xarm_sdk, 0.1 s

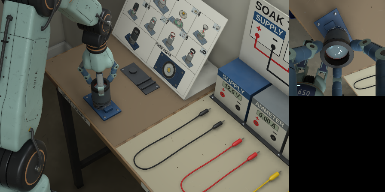R 413 -94 100, 0 0 -100, -24 -97 0, 54, tips 0 -35 146, 31 16 146, -30 18 146. Base. Camera -595 -373 1169, 67 9 -73, 14 -99 0
arm.set_servo_cartesian([413.1, -93.6, 100.1, -179.9, 0.0, -14.1])
arm.set_gripper_position(322)
arm.move_thumb(0.0, -34.9, 146.1)
arm.move_index(30.8, 16.3, 146.5)
arm.move_middle(-30.0, 18.1, 146.4)
base.move(0.0, 0.0, 0.0)

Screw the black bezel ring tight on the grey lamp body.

arm.set_servo_cartesian([413.2, -93.6, 100.1, -179.9, 0.0, -42.5])
arm.set_gripper_position(233)
arm.move_thumb(0.0, -25.3, 143.4)
arm.move_index(16.5, 9.9, 142.0)
arm.move_middle(-17.1, 9.9, 142.1)
base.move(0.1, 0.0, 0.0)
